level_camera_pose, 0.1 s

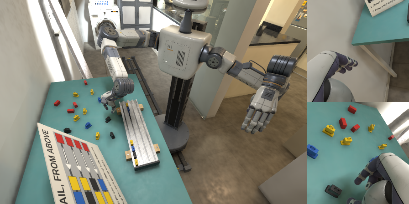R -198 589 594, 0 100 0, -83 0 56, 15, tips 15 26 124, 15 68 126, 6 43 74, -10 41 66, -21 39 59. L 404 422 413, 0 100 0, 54 0 84, 96, tips 15 12 123, 21 -106 124, 4 -106 125, -13 -107 122, -28 -104 102. Base. Camera 663, 4 66 75, 100 -7 0
R451647398500600500417500556015t500500500i500500500m500500500r500500500l500500500 L601606353500600500554500584096t500500500i500500500m500500500r500500500l500500500 B500500500

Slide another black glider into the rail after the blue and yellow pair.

R450648398500600500417500556015
